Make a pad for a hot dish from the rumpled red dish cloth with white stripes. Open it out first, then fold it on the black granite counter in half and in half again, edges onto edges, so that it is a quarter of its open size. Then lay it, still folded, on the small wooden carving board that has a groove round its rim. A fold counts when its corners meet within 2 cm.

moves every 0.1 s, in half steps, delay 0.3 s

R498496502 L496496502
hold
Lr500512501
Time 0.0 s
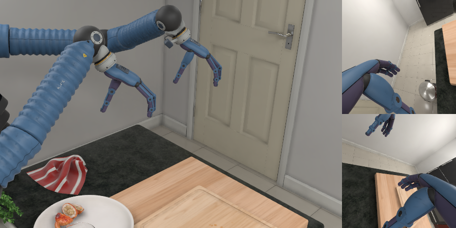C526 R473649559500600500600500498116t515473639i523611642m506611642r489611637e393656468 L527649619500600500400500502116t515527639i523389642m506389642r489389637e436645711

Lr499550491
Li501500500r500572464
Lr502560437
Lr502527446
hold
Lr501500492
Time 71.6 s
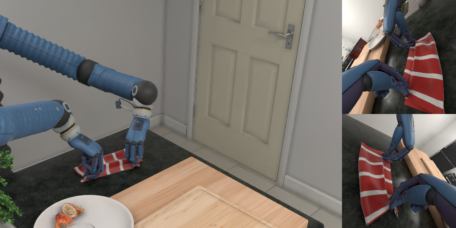C526 R441712566496600501598504481000t514532644i524546642m506544642r491533562e384613460 L476711590501600506520494598000t515469644i524458643m506458643r492468570e419678710

Rr500502498 Lr500499496
Lt501486499
Lr500499497
Lr500499497
Lr500499497
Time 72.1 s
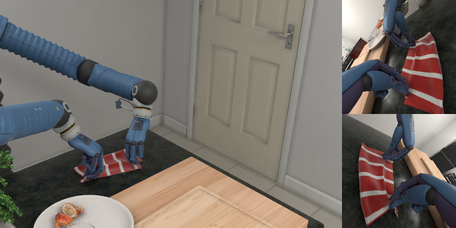C526 R441712566496600501598504481000t514532644i524546642m506544642r491535558e384613460 L476711590501600506520494598000t514468644i524460642m506460642r492468564e419678710

Lr500499497
Lr499499498
Lr499498498
hold
hold
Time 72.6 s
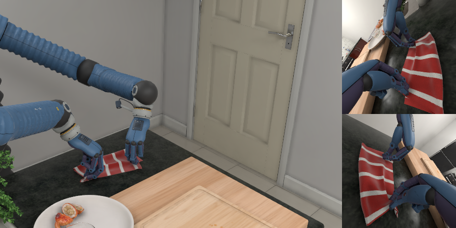C526 R441712566496600501598504481000t514532644i524546642m506544642r491536558e384613460 L476711590501600506520494598000t514467644i524460642m506460642r491466559e419678710

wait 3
R498498502 L496498502
R498486504 L492486505
R499470510500498500500 L488470507498498500500
R496446520e507474508 L481446513498496500500
R492428529500496498500e509464511 L473428520498496500500
R488422533498494498500 L472422526498494500500
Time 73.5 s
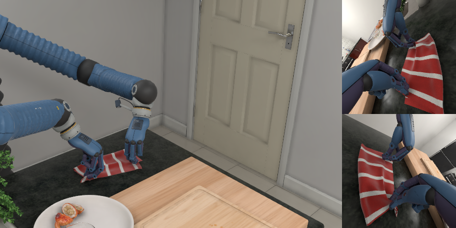C526 R441709567495600501598505482000t514532644i524546642m506544642r491536558e384612460 L475709590501600505519495598000t514467644i524460642m506460642r491464558e419678711

R486426531498494500500 L472426528498494500500i498504497m500503497
R488444525500496500500 L478444524i498501497m500502497
R491464517 L485464517500498502500
R495482508500498502500 L493482509500498502500t501491499i498501498m499502498r500499499
Lt500499500i499500500m499500499
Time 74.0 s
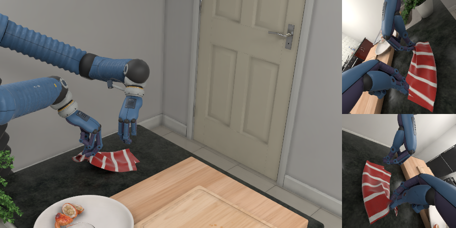C526 R439692574496600500599504485000t514532644i524546642m506544642r491536558e386604462 L469692596501600504515496599000t514466644i524458642m507458642r491464558e419673719

Lt501500500r500501502
R498496502 Li500501500r501502504
Lr501503505
Lt500498500i500502499
L500504498498502500500r500501502
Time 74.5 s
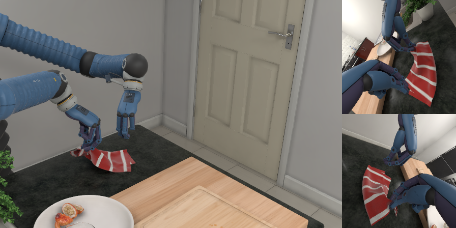C526 R439690575496600500599505486000t514532644i524546642m506544642r491536558e386603462 L468690597500600504514496599000t515466644i523455642m506456641r491464558e419673720

L505514492494502500500t501499500
L515530485492504501500
L521542480490504501500
L520548478488506501500e492526477
L519550481490504501500r500500501
